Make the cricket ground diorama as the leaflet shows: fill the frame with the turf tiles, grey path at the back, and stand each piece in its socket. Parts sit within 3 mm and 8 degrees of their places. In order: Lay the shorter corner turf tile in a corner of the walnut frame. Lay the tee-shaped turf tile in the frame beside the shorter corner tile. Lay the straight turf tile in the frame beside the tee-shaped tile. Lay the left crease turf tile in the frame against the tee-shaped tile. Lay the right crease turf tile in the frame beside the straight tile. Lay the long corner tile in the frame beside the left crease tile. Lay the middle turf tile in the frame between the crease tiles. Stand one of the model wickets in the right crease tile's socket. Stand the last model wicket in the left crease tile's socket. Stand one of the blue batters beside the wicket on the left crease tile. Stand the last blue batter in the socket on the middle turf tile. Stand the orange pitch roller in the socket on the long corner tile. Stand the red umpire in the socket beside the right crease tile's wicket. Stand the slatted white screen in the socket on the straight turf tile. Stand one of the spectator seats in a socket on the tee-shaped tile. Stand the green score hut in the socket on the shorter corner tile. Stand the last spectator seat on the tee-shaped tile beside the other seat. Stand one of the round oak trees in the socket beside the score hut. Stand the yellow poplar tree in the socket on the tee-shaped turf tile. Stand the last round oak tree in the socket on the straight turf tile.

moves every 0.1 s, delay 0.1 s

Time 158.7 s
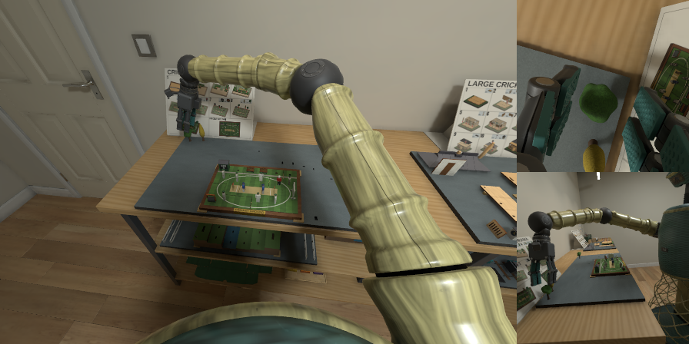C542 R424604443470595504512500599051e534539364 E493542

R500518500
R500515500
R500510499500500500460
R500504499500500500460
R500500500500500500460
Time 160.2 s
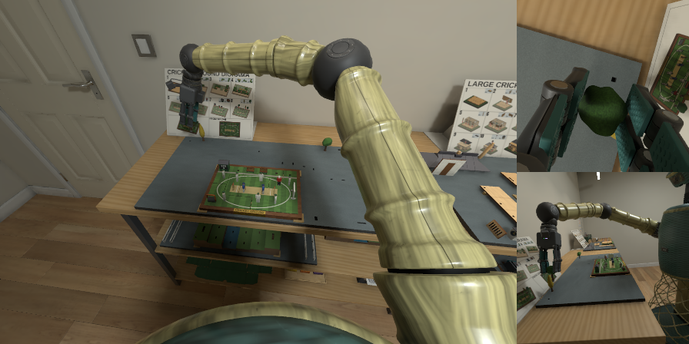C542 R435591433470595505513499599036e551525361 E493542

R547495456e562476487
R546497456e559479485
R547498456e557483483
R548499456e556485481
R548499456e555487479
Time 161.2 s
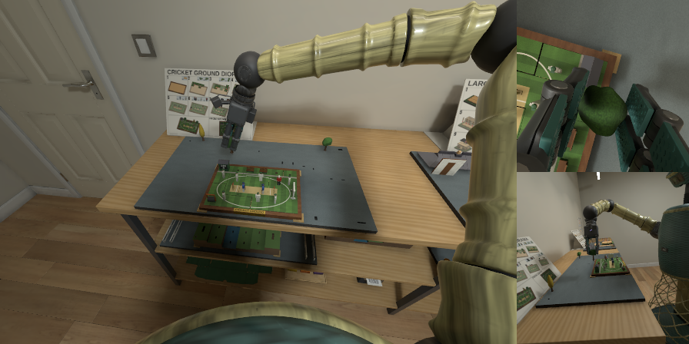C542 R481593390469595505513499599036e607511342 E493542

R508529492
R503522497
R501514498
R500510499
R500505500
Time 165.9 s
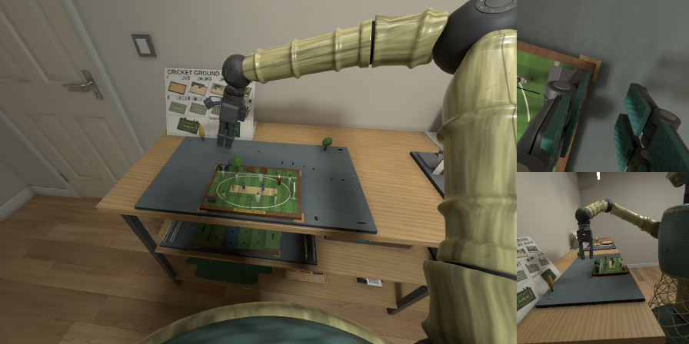C542 R469595406478598501511501599034e586513351 E493542

R461497547500501492500e433509518
R462496547500500492500e432512515
R463496548501500492500e429515512
R464496549501500492500e426521509
R467497544501500493500e429524506
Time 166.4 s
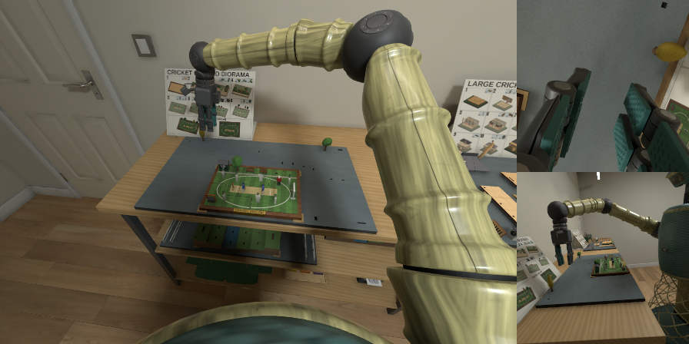C542 R451593429491600500512501599034e556518358 E493542

R472498538501500494500e436526503
R481502527502501495500e451523501
R487507517502501496500
R494509509
R498508503
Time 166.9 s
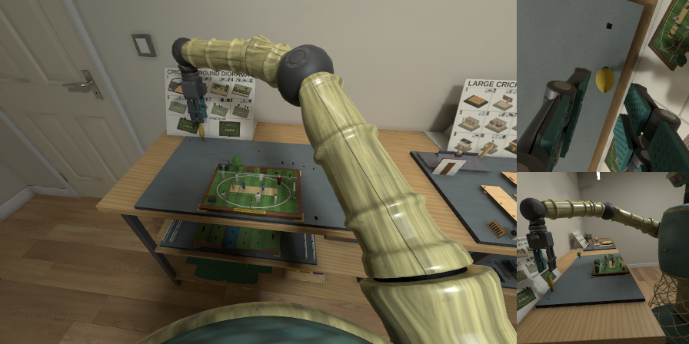C542 R439594444500600499513501599034e526531360 E493542

R500505500
hold
hold
hold
R500506499
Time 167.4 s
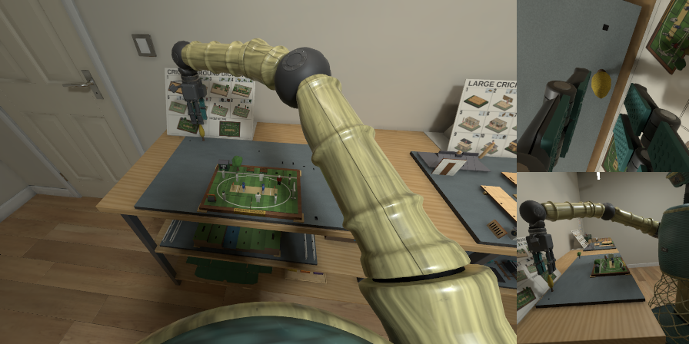C542 R439596445500600500513500599034e525532360 E493542

R500514499
R499524500
R500528500
R500526499
R500519499
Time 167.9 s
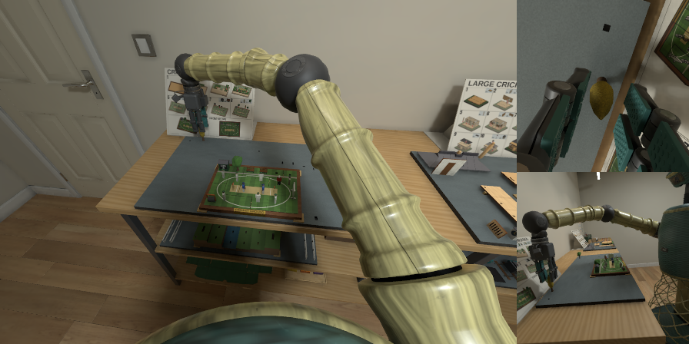C542 R439607444501600500513500599034e525536361 E493542

R500514500
R500510500500499500466
R500505499
R500501499500500500500
hold
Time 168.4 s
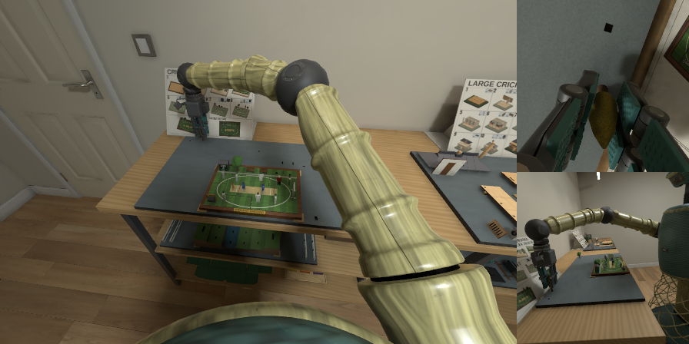C542 R439612444500600500512500599020e526538362 E493542

R500498500e502503502
R500493500
R501486499
R504479496500503500500
R509476491500506500500
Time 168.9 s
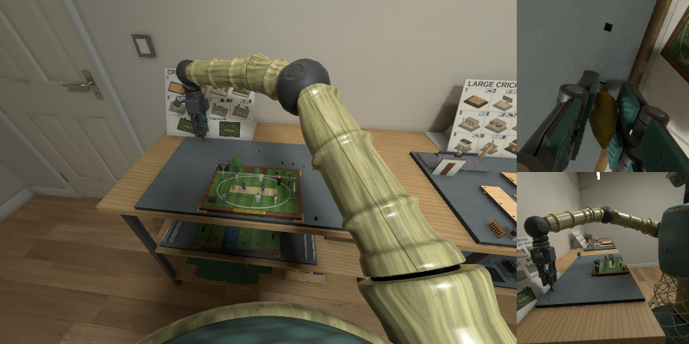C542 R439609444500600500513500599020e526538362 E493542

R521483484500512500500
R533491477500518500500
R543496469499523501500e555467494
R549497464499526501500e559466490
R550497462499528500500e555465484
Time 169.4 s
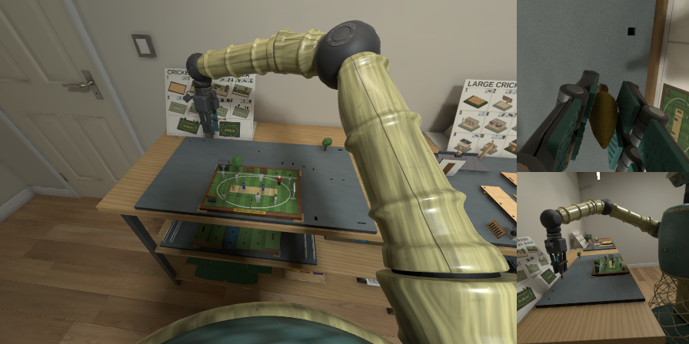C542 R455602432500600501542499591020e545522359 E493542

R550496461498528500500e550465480
R549495462498528500500e547467478
R550495463499528500500e545469475
R550497462499528499500e542470473
R549498460498529499500e540471470
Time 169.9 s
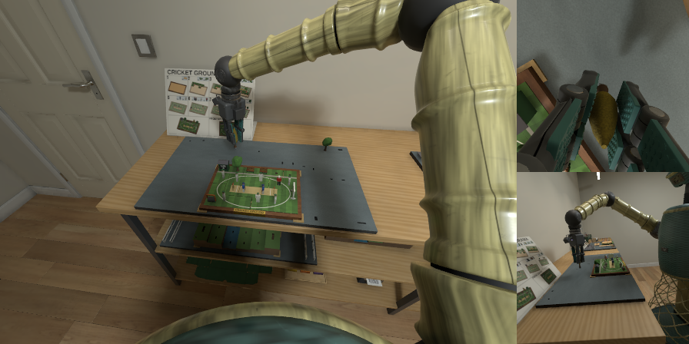C542 R482600412500600501582499557020e572503348 E493542

R549497461498529500500e538472468
R550496462499528500500e537474465
R548496463499527499500e535476464
R544497465499526499500e530479466
R537499471499521499500e524483471
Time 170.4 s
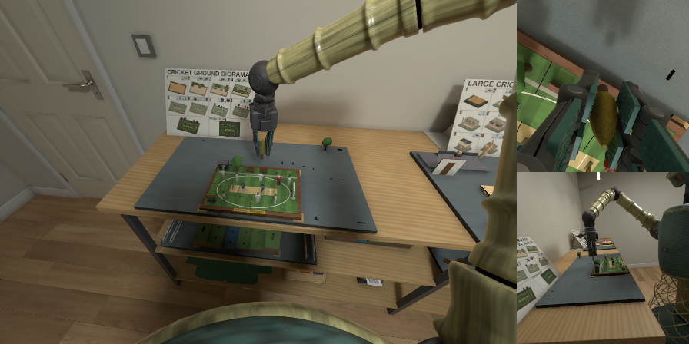C542 R508599391500600500600500509020e593488330 E493542

R529502479499516499500e517488478
R518508488499510499500e509495490
R507513495499505500500
R502514499
R500510500
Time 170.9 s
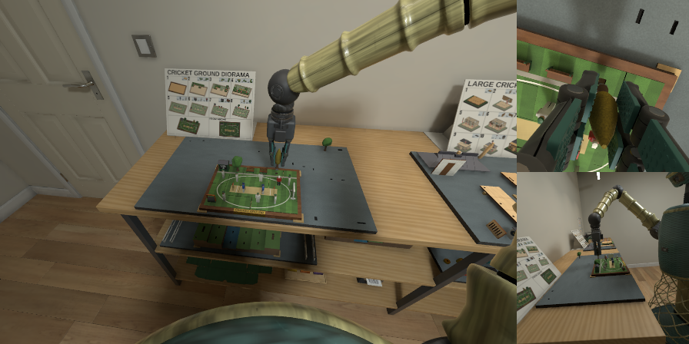C542 R519604383500600499599500488020e601484321 E493542

R499504500
hold
hold
hold
R499500499500500499500
R498501499499500498500
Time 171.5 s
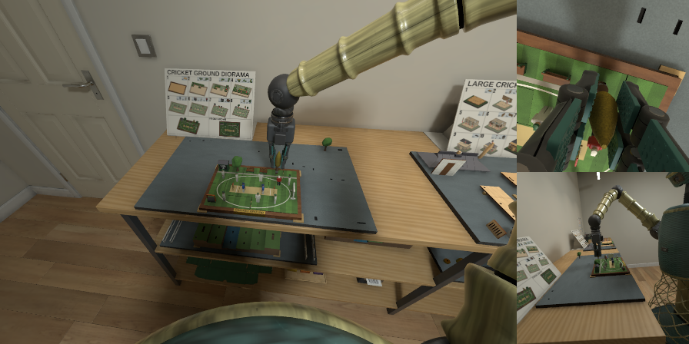C542 R519605383500600499599500488020e600484322 E493542

R498503500499500497500
R499505501
R500505501
R500504501
R500504500
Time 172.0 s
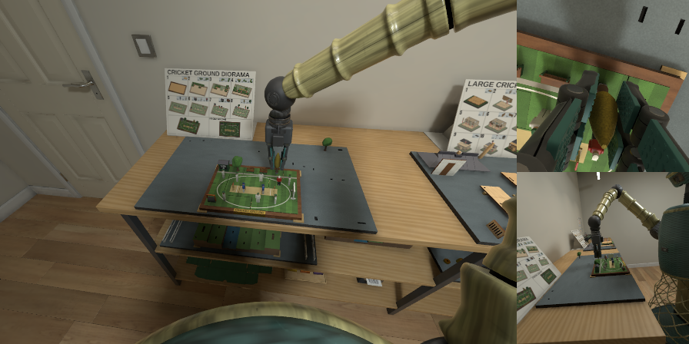C542 R518607383503600498599497488020e597484323 E493542

R499504500
R499504500
R500504500
R500503500
hold
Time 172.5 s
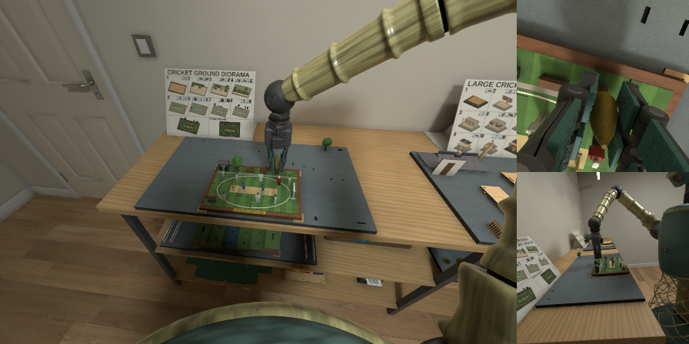C542 R518609383503600498599497488020e597484324 E493542

R500503500
hold
hold
R500500500
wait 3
R500500500500500500515
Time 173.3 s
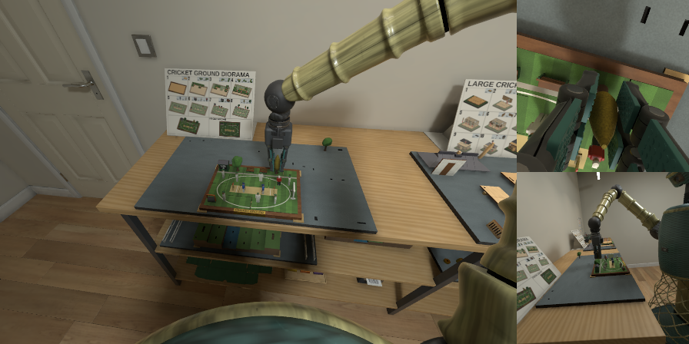C542 R518608383503600498599497488020e597484324 E493542

R500500500500500500511
hold
hold
R499498500
R499493499
R499484499
